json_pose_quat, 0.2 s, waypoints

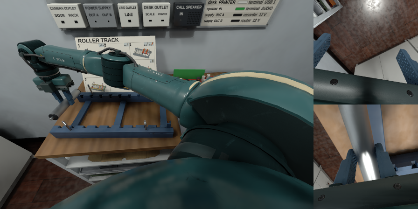R 621 -86 97, -7 8 -99, -76 -65 0, 31. L 433 341 256, 0 0 -100, 0 100 0, 110. Base. Head -50 45. Camera 82 -62 453, 46 -53 -71, -76 -65 0
{"right": {"position": [0.621, -0.086, 0.097], "rotation": [0.022, -0.908, 0.415, 0.049], "gripper": 0.031}, "left": {"position": [0.433, 0.341, 0.256], "rotation": [0.000, 0.001, 1.000, -0.001], "gripper": 0.110}, "base": [0.000, 0.000, 0.000], "head": [-0.864, 0.792]}

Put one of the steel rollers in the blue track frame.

{"right": {"position": [0.621, -0.086, 0.085], "gripper": 0.019}, "left": {"position": [0.433, 0.340, 0.257]}, "head": [-0.863, 0.791]}
